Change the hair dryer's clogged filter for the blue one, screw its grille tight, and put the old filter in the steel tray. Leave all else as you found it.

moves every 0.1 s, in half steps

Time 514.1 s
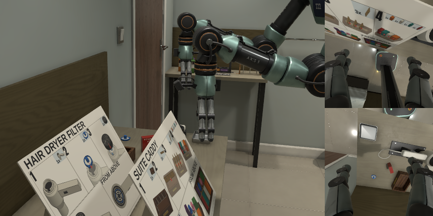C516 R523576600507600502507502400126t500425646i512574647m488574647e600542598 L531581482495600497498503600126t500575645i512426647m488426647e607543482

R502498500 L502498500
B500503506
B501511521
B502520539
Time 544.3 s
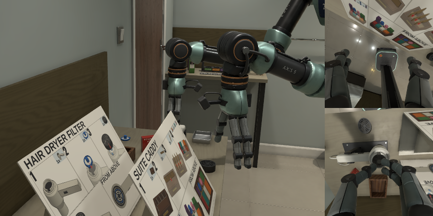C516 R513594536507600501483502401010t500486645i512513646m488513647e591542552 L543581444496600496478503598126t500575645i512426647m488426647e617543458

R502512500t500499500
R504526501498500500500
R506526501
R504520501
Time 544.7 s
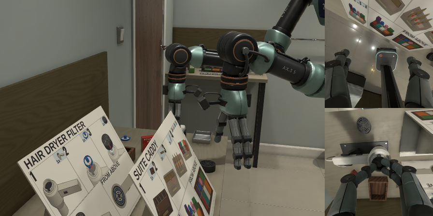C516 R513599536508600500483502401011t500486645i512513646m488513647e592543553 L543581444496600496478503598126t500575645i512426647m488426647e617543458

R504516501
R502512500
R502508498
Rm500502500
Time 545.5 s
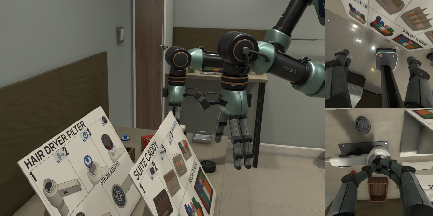C516 R513601536507600500483501401006t500487646i512510646m488511646e591543553 L543581443496600496478503598126t500575645i512426647m488426647e617543458

Rt500505500i500497501m500497501
Rt500501500i500496501m500497501
Ri500496501m500502501
Rt500502500i500499500m500499500
Rt500505498i500498498m500497498
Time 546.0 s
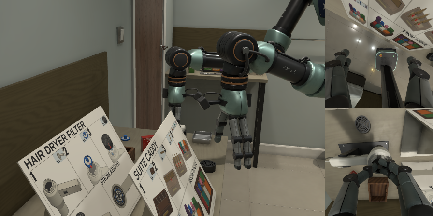C516 R513602536507600500483501401002t500489646i512507647m488509647e592543553 L543581443496600496478503598126t500575645i512426647m488426647e617543458

Rt500506498i500498498
R502498498t500506498i500496498m500496499
R502496498m500496499
R502492498
R504488501
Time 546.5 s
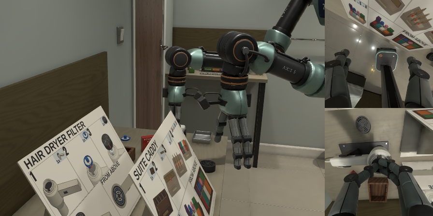C516 R513601536508600500483501401001t500491646i512508646m488509647e592543553 L543581444496600496478503598126t500575645i512426647m488426647e617543458

R504486501
R502484500
R502480500
R502478498
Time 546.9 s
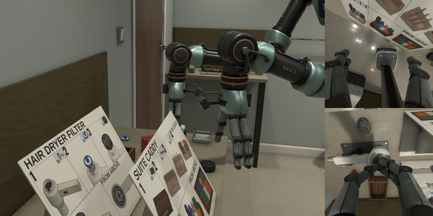C516 R513597536507600500483501401000t500491646i512507646m488509647e592543553 L543581444496600496478503598126t500575645i512426647m488426647e617543458

R502476500
R500474500
R502478502
R502482502
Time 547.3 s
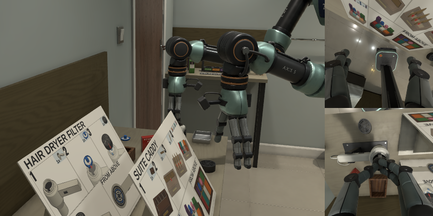C516 R513593536507600500483501401000t500491646i512507646m488509647e591542552 L543581444496600496478503598126t500575645i512426647m488426647e617543458

R502488502
hold
hold
R511502525
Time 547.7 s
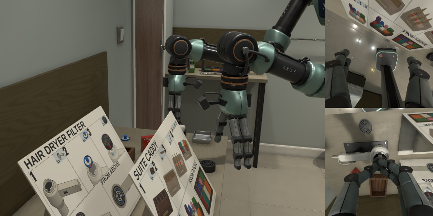C516 R513592536508600500483501401000t500491646i512507646m488509647e591542552 L543581443496600496478503598126t500575645i512426647m488426647e617543458

R523506552
R536510580
R542512595
R546514605
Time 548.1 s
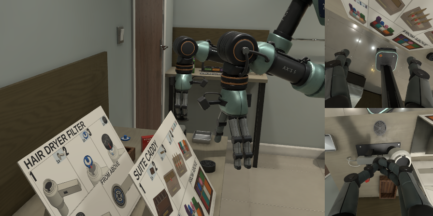C516 R521595554507600500483501401000t500491646i512507646m488509647e598547566 L543581444496600496478503598126t500575645i512426647m488426647e617543458

R545514604
R543516604
R541516599
R541518599
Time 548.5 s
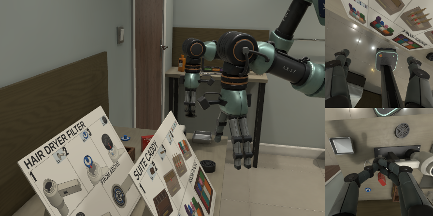C516 R530599577507600500483501401000t500491646i512507646m488509647e607547589 L543581444496600496478503598126t500575645i512426647m488426647e617543458

R542518597
R544518598
R544518598
R542520597
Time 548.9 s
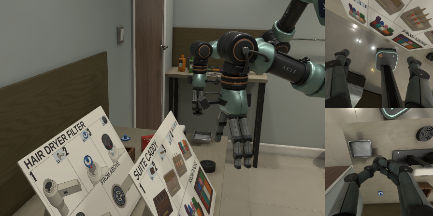C516 R539603599508600500483501401000t500491646i512507646m488509647e616538612 L543581444496600496478503598126t500575645i512426647m488426647e617543458

R540526595
R534546577
R526564559
R517572534
